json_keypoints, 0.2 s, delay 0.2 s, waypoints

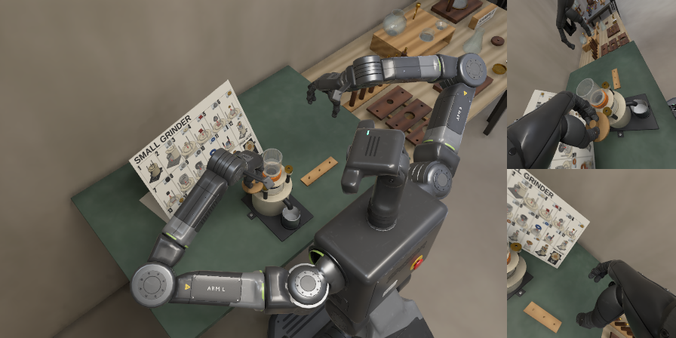R 408 -218 1092, 1 0 -100, 100 8 1, 70, tips 15 4 125, 24 89 126, 6 89 126, -10 40 66, -22 39 59. L 369 94 1038, 0 0 -100, -40 92 0, 8, tips 15 -35 124, 24 -58 125, 6 -58 125, -10 -43 56, -22 -42 51. Base. Camera -160 529 2078, 44 -37 -82, -65 -76 -1
{"right": {"points": [407.6, -218.2, 1212.2, 363.3, -222.1, 1091.9, 453.1, -214.4, 1092.4], "thumb": [14.9, 3.9, 124.6], "index": [24.0, 88.9, 125.7], "middle": [6.2, 89.1, 125.6], "ring": [-10.2, 40.3, 65.6], "little": [-21.7, 39.4, 59.3]}, "left": {"points": [369.1, 93.8, 1157.7, 363.7, 106.4, 1037.6, 374.8, 80.9, 1037.7], "thumb": [14.9, -35.2, 124.0], "index": [23.8, -57.7, 124.9], "middle": [6.1, -58.3, 125.2], "ring": [-10.0, -42.9, 55.8], "little": [-22.0, -42.1, 50.8]}, "base": [0.0, 0.0, 0.000]}

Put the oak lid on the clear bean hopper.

{"right": {"points": [406.7, -218.9, 1212.0, 362.2, -222.7, 1091.7, 452.7, -215.0, 1092.2], "thumb": [14.9, 4.0, 124.6], "index": [23.9, 89.1, 125.7], "middle": [6.1, 89.9, 125.5], "ring": [-10.2, 40.3, 64.0], "little": [-21.4, 39.4, 58.7]}, "left": {"points": [375.8, 62.2, 1207.4, 371.3, 71.7, 1087.4, 379.5, 53.4, 1087.4], "thumb": [15.8, -44.2, 121.3], "index": [22.7, -53.1, 123.3], "middle": [5.7, -54.0, 123.0], "ring": [-10.4, -42.3, 56.1], "little": [-21.6, -42.1, 50.7]}, "base": [-0.2, -0.1, 0.000]}
